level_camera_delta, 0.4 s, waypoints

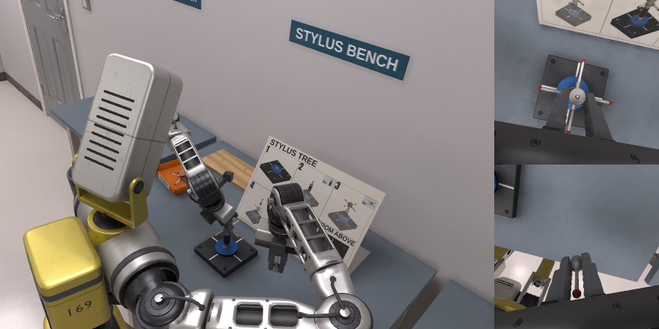R 123 740 667, 0 100 0, 96 0 -27, 15. L -5 801 869, 30 91 30, 71 0 -70, 21. Base. Camera 927, 4 56 83, 100 -7 0

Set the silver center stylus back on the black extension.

R500500500500499500485 L500504500500500499479 B499500500
